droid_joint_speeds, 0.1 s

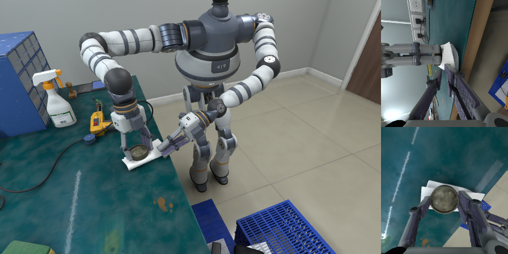R joints 137 80 56 99 -86 -80 -10, 383 -443 37, 5 2 -100, -47 88 0, 60. L joints 90 -19 75 57 -132 -4 121, 395 -364 24, 19 -92 -34, -7 33 -94, 12. Torso joints 396. Camera 909 -444 480, -76 26 -59, 35 94 -4

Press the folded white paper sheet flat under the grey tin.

[-0.06, -0.04, -0.04, -0.06, 0.01, 0.10, -0.02, 0.58, 0.02, -0.02, -0.03, -0.03, 0.03, 0.02, 0.01, 0.90, 0.000]
